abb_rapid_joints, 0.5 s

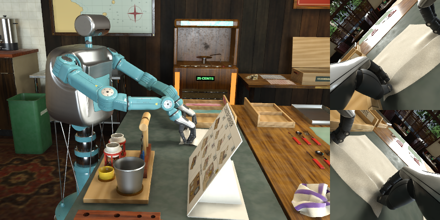R joints 70 17 -63 50 49 -51 15, 681 -148 15, -1 0 -100, 96 28 -1, 0, tips 16 38 124, 21 52 125, 5 53 125. L joints 67 2 -67 57 20 -71 64, 643 39 15, 3 0 -100, -98 -18 -3, 1, tips 17 -41 122, 21 -56 124, 4 -57 124. Torso joints 323. Base. Camera 1016 -1549 601, -29 91 -28, 95 31 1
T_ROB_R: MoveAbsJ [69.6,16.5,-62.7,50.4,49.4,-51.5,15.4], vmax, fine, tool0;
T_ROB_R: g_MoveTo 0.0;
T_ROB_R: Set_thumb [16.1,38.2,123.7];
T_ROB_R: Set_index [20.6,52.0,124.7];
T_ROB_R: Set_middle [4.6,53.2,124.6];
T_ROB_L: MoveAbsJ [66.9,2.4,-66.5,56.9,19.6,-71.0,64.2], vmax, fine, tool0;
T_ROB_L: g_MoveTo 0.6;
T_ROB_L: Set_thumb [16.6,-41.2,122.4];
T_ROB_L: Set_index [21.1,-56.2,124.4];
T_ROB_L: Set_middle [3.9,-57.3,124.1];
Set_torso [322.9];
Set_base [0.0,0.0,0.0];

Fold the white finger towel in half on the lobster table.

T_ROB_R: MoveAbsJ [70.6,18.2,-62.1,54.4,49.2,-54.8,16.8], vmax, fine, tool0;
T_ROB_R: Set_thumb [17.2,52.0,118.6];
T_ROB_R: Set_index [20.2,43.6,121.5];
T_ROB_R: Set_middle [4.7,49.5,123.0];
T_ROB_L: MoveAbsJ [68.0,3.2,-65.5,59.9,20.4,-74.3,63.7], vmax, fine, tool0;
T_ROB_L: g_MoveTo 0.0;
T_ROB_L: Set_thumb [16.4,-51.3,118.5];
T_ROB_L: Set_index [20.8,-48.0,121.6];
T_ROB_L: Set_middle [3.9,-53.7,122.9];
